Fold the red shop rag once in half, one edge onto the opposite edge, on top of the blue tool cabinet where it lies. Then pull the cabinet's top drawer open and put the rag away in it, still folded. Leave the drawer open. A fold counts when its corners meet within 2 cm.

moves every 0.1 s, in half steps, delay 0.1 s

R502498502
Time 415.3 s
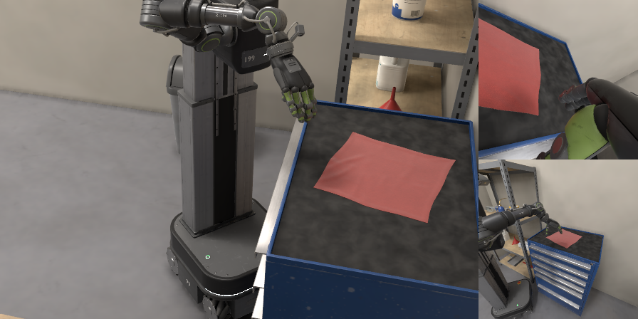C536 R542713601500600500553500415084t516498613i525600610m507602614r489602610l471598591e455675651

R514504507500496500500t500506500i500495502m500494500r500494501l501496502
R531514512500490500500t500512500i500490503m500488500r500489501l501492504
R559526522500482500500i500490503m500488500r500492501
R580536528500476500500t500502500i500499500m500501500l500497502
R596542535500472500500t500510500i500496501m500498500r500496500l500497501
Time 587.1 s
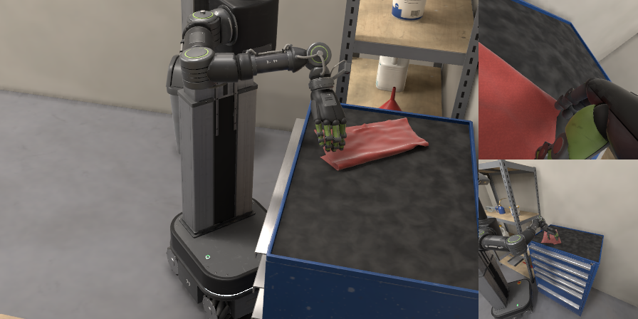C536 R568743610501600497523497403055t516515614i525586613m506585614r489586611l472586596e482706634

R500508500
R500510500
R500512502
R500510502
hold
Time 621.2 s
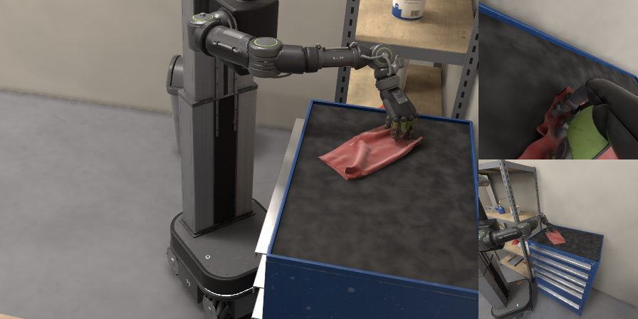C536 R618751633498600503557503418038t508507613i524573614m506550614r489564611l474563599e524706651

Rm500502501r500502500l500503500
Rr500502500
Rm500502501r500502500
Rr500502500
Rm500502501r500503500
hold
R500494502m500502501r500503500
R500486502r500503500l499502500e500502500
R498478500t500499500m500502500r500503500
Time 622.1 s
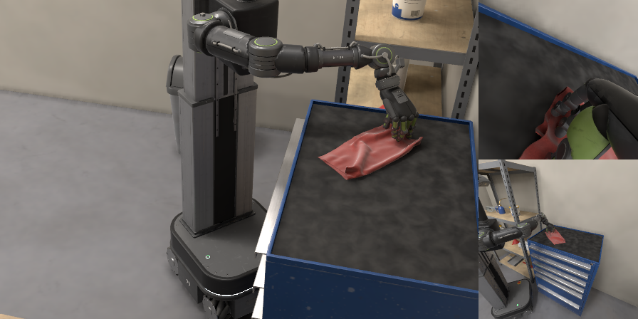C536 R618750633498600503557503418041t507505612i524573614m506552615r489570611l474565599e524706651

R498474502m500502500r500504500
R494472502l500502500
R488472503498500498500m500502500l500502500
R482474503496500498500m500502500
R478478502496500498500m500502500
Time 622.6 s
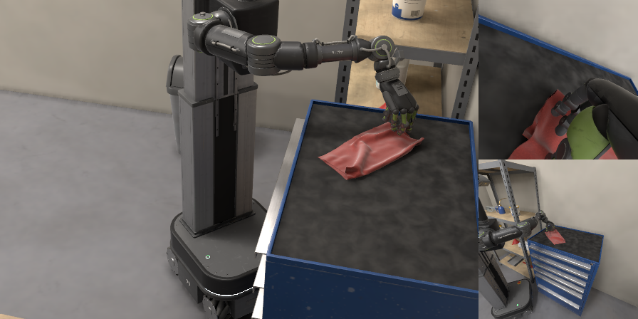C536 R616744633499600502557502418043t507505612i524573614m506554615r489574611l474564599e522704649

R482482501496500498500m500502500
R490490501m500502500
R496496502m500502500
Rm500502500
Rm500502500l500502500
Rt509514501i501509500m500514501r500508500l498515499
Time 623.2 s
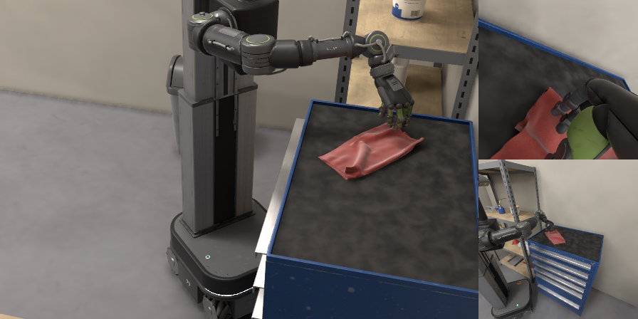C536 R613742633500600500557500418045t507504612i524573614m506558615r489574611l474564599e519702647

Rt509509501i501514499m500529500r500514500l498519498
Rt508501501i500518498m500528500r500518500l498522496
Rt503490500i500518497m500528499r500519500l499518495
Rt501485500i500518496m500522499r500514499l499515494
hold
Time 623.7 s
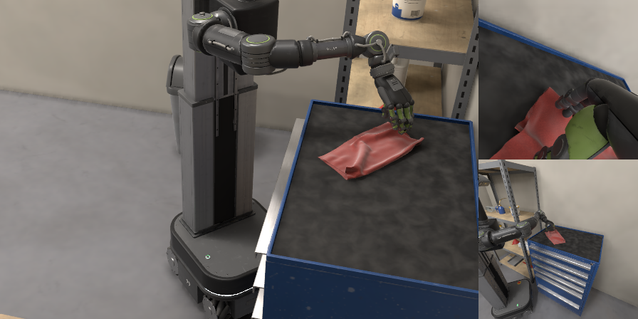C536 R613742633500600500557500418074t516504614i525594612m506594615r489598611l472590595e519702647

Rr500504499
Rl499505497
hold
hold
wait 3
R502496506492502495500
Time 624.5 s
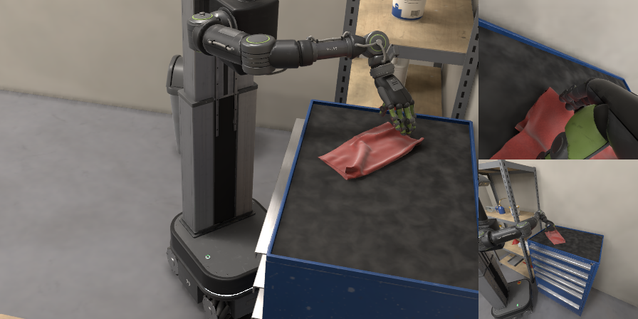C536 R613742633500600500557500418084t516498613i525601610m506602615r489600610l471595592e519702647

R503494508487502491500
R505492514477500484500e487502491
R505490516471500480500
R505490520469500478500
R507490519471500480500
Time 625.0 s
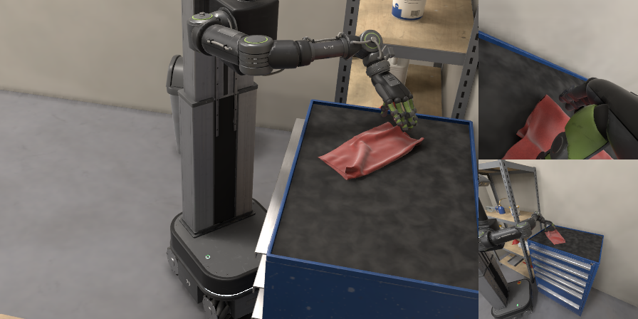C536 R615741635512597481555478420084t516498613i525601609m506602614r489600610l471596592e517702646

R505492516475498484500
R503494512483498489500
R501496508490500493500
hold
hold
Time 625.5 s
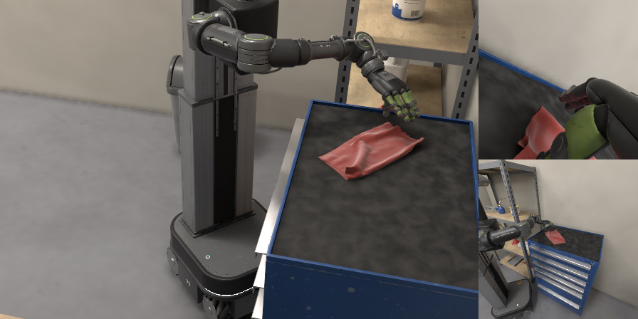C536 R616739637521593469553463424084t516498613i525601609m506602614r489600610l471596592e517701646

hold
R500510502
R500520502
R500528504
R500528504
R500526504
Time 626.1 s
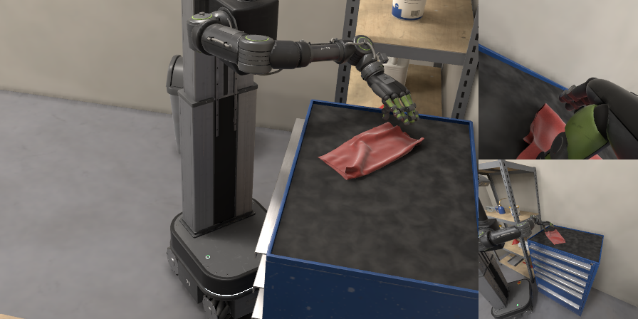C536 R616743637521593469553463424084t516498613i525601609m506602614r489600610l471597591e518702646

R500522502
R502512498e504514500
R507504492
R509504489
R509502489
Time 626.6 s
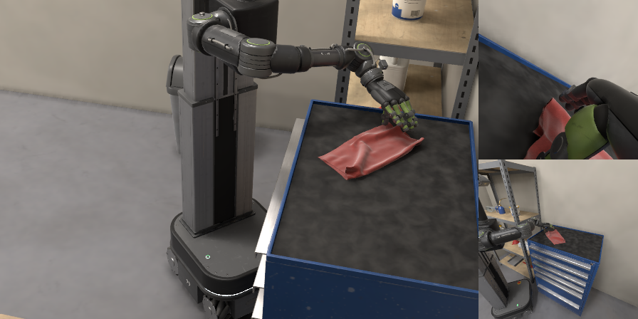C536 R617747636521593469553463424084t516497613i525601609m506602614r489600610l471597591e518704646

R509502489t500501500
R509502489
R509502489t501502500
R509502489
hold
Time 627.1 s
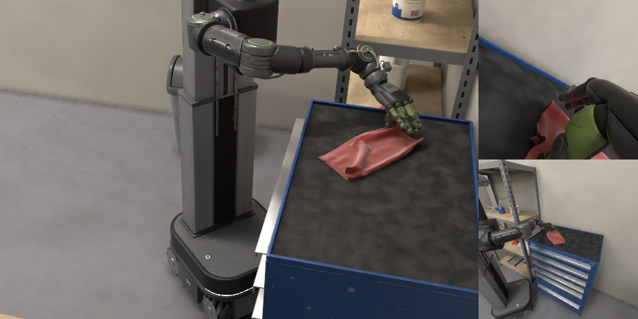C536 R619747634521593470553463424084t516498613i525601609m506602614r489600610l471597591e519705647

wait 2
R500502500
hold
R496502506
R491502511
R489502515
